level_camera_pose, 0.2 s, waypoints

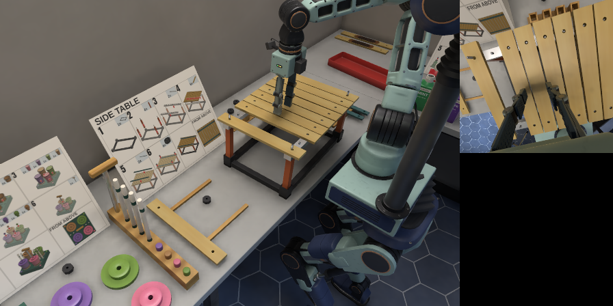R 167 644 943, 0 100 0, 63 0 77, 49. Base. Camera 880, 0 67 74, 100 0 0
R542661486500600500563500577049 B500500500

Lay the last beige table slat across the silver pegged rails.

R536659480500600500563500578052
